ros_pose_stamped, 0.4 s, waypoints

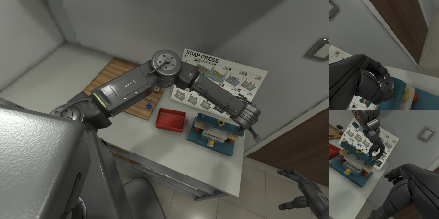R 542 -189 250, -10 26 -96, 72 68 12, 81, tips 13 -10 103, 18 89 104, 3 90 105, -11 90 102, -24 88 86. L 643 33 175, 1 0 -100, -100 -8 -1, 21, tips 13 -22 104, 20 -54 105, 5 -56 105, -8 -36 47, -18 -35 43. Base. Camera 187 -57 753, 29 47 -83, 88 -47 4
right_pose: {position: {x: 0.5423, y: -0.1890, z: 0.2503}, orientation: {x: -0.383, y: -0.913, z: -0.105, w: 0.097}}
right_gripper: {position: 0.0806}
right_thumb: {thumb_x: 0.0126, thumb_y: -0.0103, thumb_z: 0.1033}
right_index: {index_x: 0.0177, index_y: 0.0890, index_z: 0.1043}
right_middle: {middle_x: 0.0033, middle_y: 0.0895, middle_z: 0.1053}
right_ring: {ring_x: -0.0105, ring_y: 0.0899, ring_z: 0.1022}
right_little: {little_x: -0.0236, little_y: 0.0879, little_z: 0.0857}
left_pose: {position: {x: 0.6432, y: 0.0329, z: 0.1748}, orientation: {x: -0.736, y: 0.677, z: -0.001, w: 0.003}}
left_gripper: {position: 0.0207}
left_thumb: {thumb_x: 0.0134, thumb_y: -0.0218, thumb_z: 0.1045}
left_index: {index_x: 0.0203, index_y: -0.0544, index_z: 0.1053}
left_middle: {middle_x: 0.0050, middle_y: -0.0558, middle_z: 0.1048}
left_ring: {ring_x: -0.0082, ring_y: -0.0362, ring_z: 0.0471}
left_little: {little_x: -0.0183, little_y: -0.0347, little_z: 0.0428}
base: {forward: 0.0000, left: 0.0000, turn_left: 0.000}

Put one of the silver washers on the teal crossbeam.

right_pose: {position: {x: 0.5425, y: -0.1893, z: 0.2502}, orientation: {x: -0.383, y: -0.913, z: -0.104, w: 0.097}}
right_thumb: {thumb_x: 0.0125, thumb_y: -0.0103, thumb_z: 0.1033}
left_pose: {position: {x: 0.6430, y: 0.0336, z: 0.1705}, orientation: {x: -0.735, y: 0.678, z: 0.003, w: 0.002}}
left_gripper: {position: 0.0060}
left_thumb: {thumb_x: 0.0148, thumb_y: -0.0347, thumb_z: 0.1013}
left_index: {index_x: 0.0190, index_y: -0.0475, index_z: 0.1033}
left_middle: {middle_x: 0.0050, middle_y: -0.0506, middle_z: 0.1031}
left_ring: {ring_x: -0.0083, ring_y: -0.0355, ring_z: 0.0467}
left_little: {little_x: -0.0177, little_y: -0.0339, little_z: 0.0435}
base: {forward: 0.0000, left: 0.0000, turn_left: 0.001}
